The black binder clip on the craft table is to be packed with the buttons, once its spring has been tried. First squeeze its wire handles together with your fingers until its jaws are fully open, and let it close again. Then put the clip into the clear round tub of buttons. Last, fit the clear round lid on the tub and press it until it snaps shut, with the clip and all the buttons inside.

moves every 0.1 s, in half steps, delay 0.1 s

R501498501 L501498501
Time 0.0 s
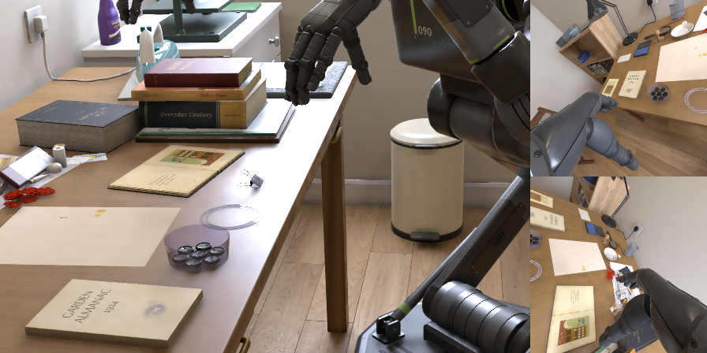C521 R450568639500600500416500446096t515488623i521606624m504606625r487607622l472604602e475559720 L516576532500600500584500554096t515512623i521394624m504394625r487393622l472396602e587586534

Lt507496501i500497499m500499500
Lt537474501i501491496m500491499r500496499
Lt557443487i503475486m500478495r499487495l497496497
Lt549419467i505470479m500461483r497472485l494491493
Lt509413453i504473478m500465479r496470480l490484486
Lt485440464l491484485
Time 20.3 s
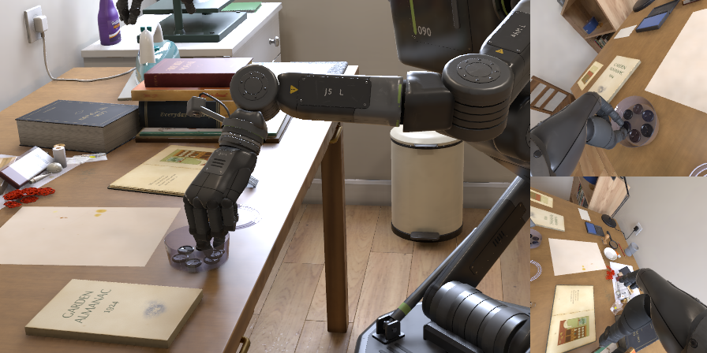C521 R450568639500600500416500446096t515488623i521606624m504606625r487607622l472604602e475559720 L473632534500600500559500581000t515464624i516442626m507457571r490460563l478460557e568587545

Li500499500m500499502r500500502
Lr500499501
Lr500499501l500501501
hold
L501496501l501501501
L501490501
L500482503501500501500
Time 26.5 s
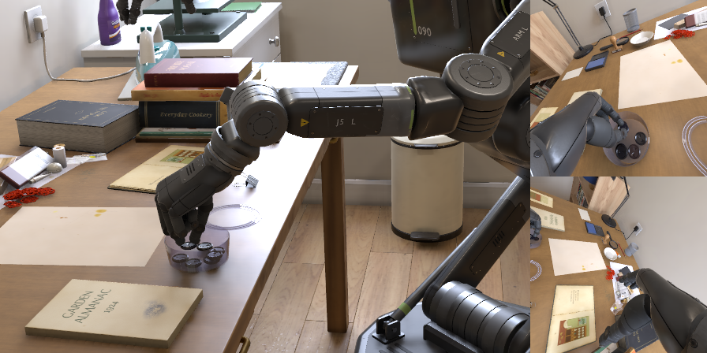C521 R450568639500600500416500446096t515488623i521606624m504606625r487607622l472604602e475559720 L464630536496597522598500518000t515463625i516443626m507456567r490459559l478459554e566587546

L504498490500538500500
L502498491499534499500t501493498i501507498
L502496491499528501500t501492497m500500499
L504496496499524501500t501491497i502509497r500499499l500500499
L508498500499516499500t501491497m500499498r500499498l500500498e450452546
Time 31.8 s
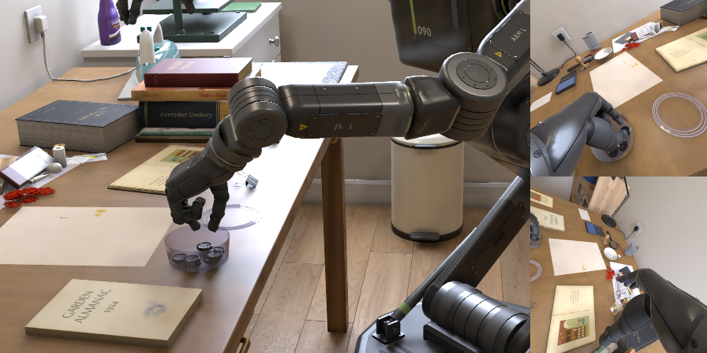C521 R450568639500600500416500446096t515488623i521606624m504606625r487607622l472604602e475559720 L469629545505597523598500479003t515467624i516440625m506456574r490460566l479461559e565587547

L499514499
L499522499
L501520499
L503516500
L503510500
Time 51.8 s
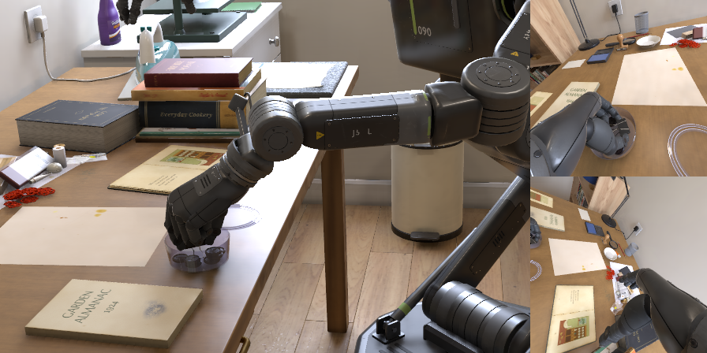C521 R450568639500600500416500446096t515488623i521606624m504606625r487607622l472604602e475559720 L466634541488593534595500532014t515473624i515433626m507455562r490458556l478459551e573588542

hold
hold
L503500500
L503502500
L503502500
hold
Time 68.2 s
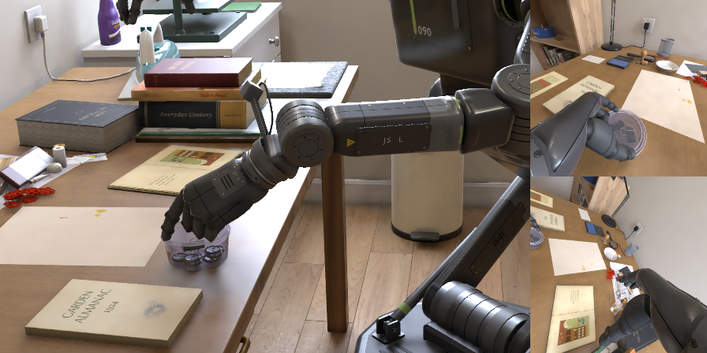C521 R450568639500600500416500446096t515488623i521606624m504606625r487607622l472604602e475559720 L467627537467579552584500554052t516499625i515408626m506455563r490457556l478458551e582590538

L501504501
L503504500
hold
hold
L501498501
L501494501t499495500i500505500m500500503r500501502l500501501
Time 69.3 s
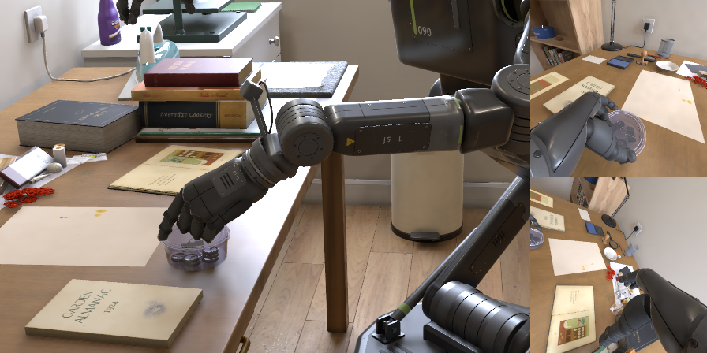C521 R450568639500600500416500446096t515488623i521606624m504606625r487607622l472604602e475559720 L467626537467579552584500554059t515503625i515402625m506456572r490459562l478460556e582590537

Lr500500502
Lr500500502
Lr500500502l500500501
Lr500500502
Ll501500501
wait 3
L502496504493500496500t500494500i500506500
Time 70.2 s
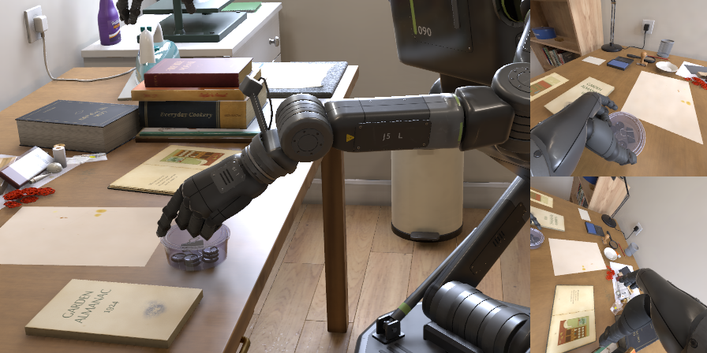C521 R450568639500600500416500446096t515488623i521606624m504606625r487607622l472604602e475559720 L467625537467579552584500554060t515505624i515402625m506457574r490460566l479461559e582589537

L500496506482500490500t500489500i500512500
L499494507474500484500t500488500i500511500
L499494507469500480500t500496500i500504500
L499494507468500479500t500499500i500502500
L499494507466500478500t500499500i500502500
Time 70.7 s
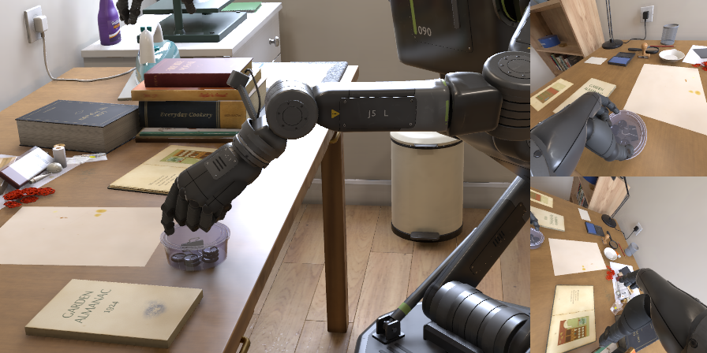C521 R450568639500600500416500446096t515488623i521606624m504606625r487607622l472604602e475559720 L467625538478592534584500554044t515494625i515414625m506457574r490460566l479461559e578583538

L499496507465500479500t500494500i500507500m500500499r500500499l500500499
L499496507466500480500t499500500i500501500m500500501r500501500l500501500e464468513
L499498507468500479500t499500500i500498500
L499496507468500479500t500501500m500500501r500500501l500500501
L500500506477500484500
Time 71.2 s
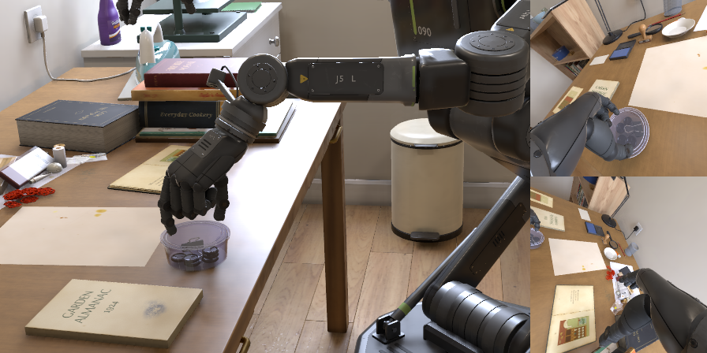C521 R450568639500600500416500446096t515488623i521606624m504606625r487607622l472604602e475559720 L467625538494599509584500554041t515492625i515415625m506457575r490460566l479461559e571577540

L500504503485500492500
L503508500
L501508501
L503504500500500500500
hold
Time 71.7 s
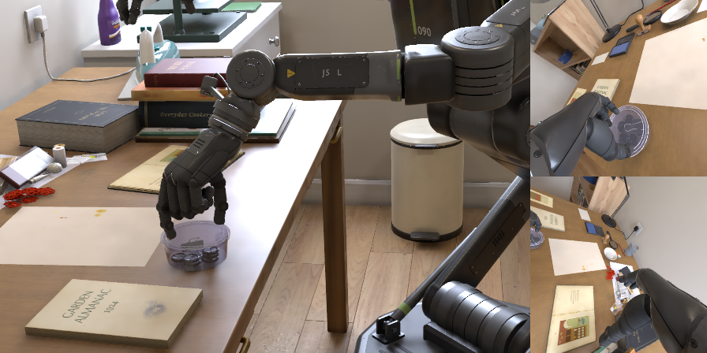C521 R450568639500600500416500446096t515488623i521606624m504606625r487607622l472604602e475559720 L467626539500600500584500554041t515492625i515415625m506457575r490460567l479461560e567576542

L503498500
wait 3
L501502501
L501504501
L501508501
L504510501
L504514501
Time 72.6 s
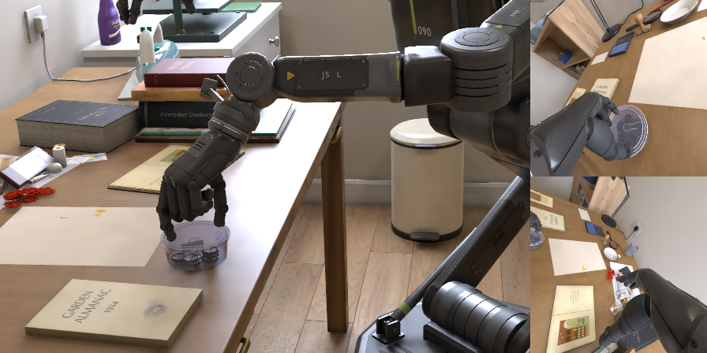C521 R450568639500600500416500446096t515488623i521606624m504606625r487607622l472604602e475559720 L467627539500600500584500554041t515492624i515415625m506457575r490460567l479461560e567577543

L504518501
L504520501
L507522501500500497500
L506522500
hold
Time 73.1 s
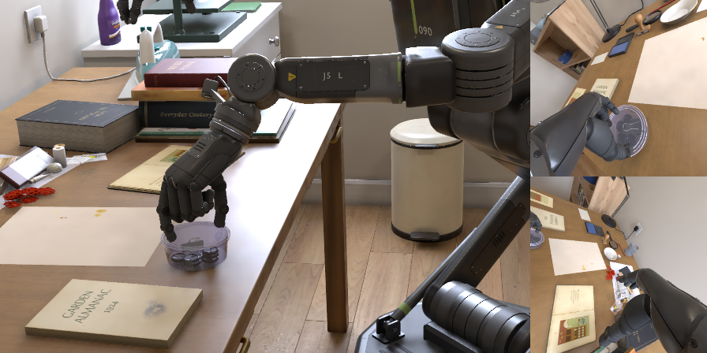C521 R450568639500600500416500446096t515488623i521606624m504606625r487607622l472604602e475559720 L467627539499600500584501554041t515491624i515414625m506457575r490460567l479461560e567577543

Li500501500
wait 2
L506518500
L506514500i501501501
L506508500
L506502500
L504494498
L504484498
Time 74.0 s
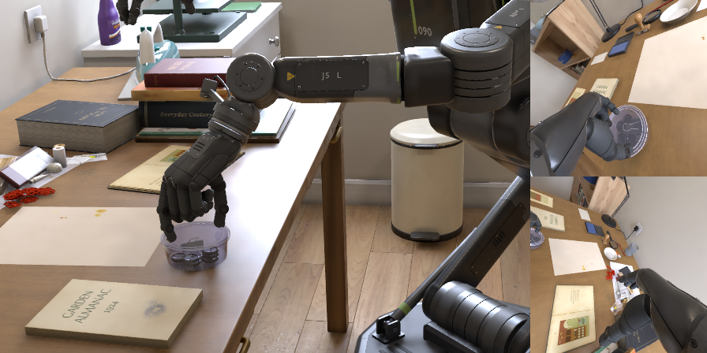C521 R450568639500600500416500446096t515488623i521606624m504606625r487607622l472604602e474559720 L467627539500600500584500554041t515492624i515415626m506457575r490460567l479461560e567577543

L508468500t500495500i500505500m500500498r500500499l500500499
L516452501t500490500i500508500m500500497r500500497l500500497
L528438499t500501500i500498500m500499500r500500499l501500500e520468483
L537428498m500500501r500500501l500500501e527462479
L541422496e531462477
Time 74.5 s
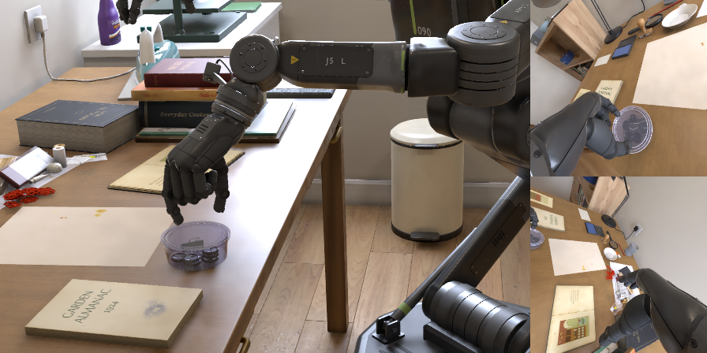C521 R450568639500600500416500446096t515488623i521606624m504606625r487607622l472604602e475559720 L471618538500600500584500554035t515488625i515418626m506456573r490460565l479461559e571571539

L541422499e529468480
L537430498e525470485
L531440498
L521464498
hold
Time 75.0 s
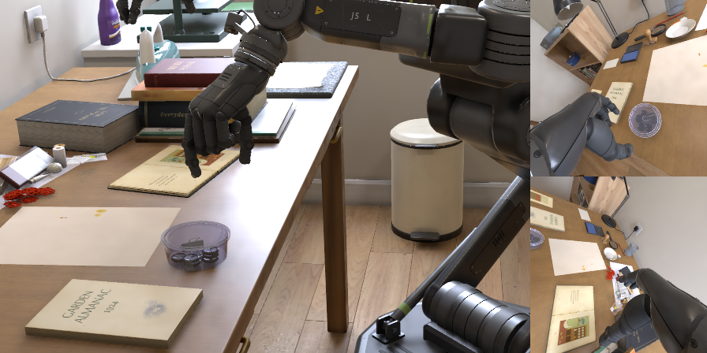C521 R450568639500600500416500446096t515488623i521606624m504606625r487607622l472604602e475559720 L479602538500600500584500554041t515492625i515415626m506456574r490460566l478461560e577565536

L503498500
hold
hold
hold
hold
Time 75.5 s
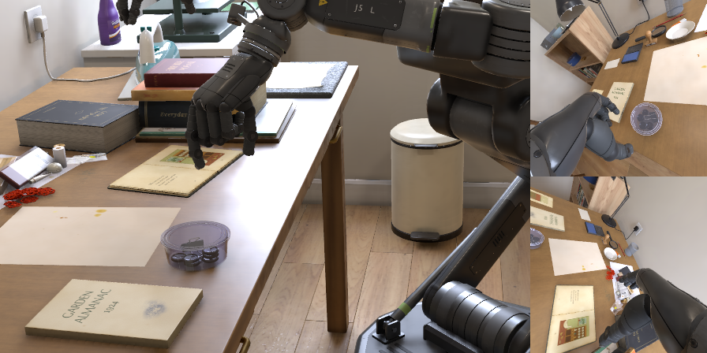C521 R450568639500600500416500446096t515488623i521606624m504606625r487607622l472604602e475559720 L479600538500600500584500554041t515492625i515415626m506456574r490460566l478461560e577564535

hold
hold
hold
hold
hold
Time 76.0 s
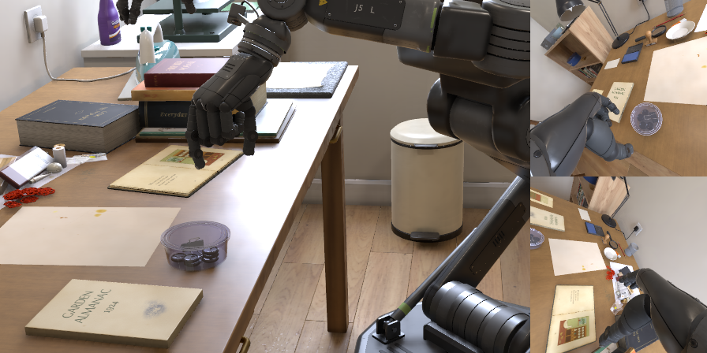C521 R450568639500600500416500446096t515488623i521606624m504606625r487607622l472604602e475559720 L479600538500600500584500554041t515492625i515415626m506456574r490460566l478461560e577564535

hold
hold
hold
hold
hold
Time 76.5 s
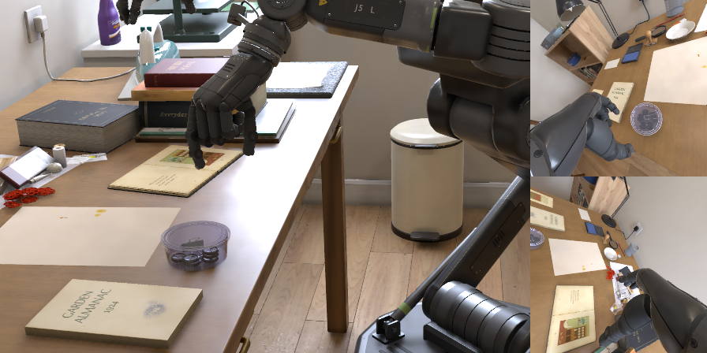C521 R450568639500600500416500446096t515488623i521606624m504606625r487607622l472604602e475559720 L479600538500600500584500554041t515492625i515415626m506456574r490460566l478461560e577564535

done
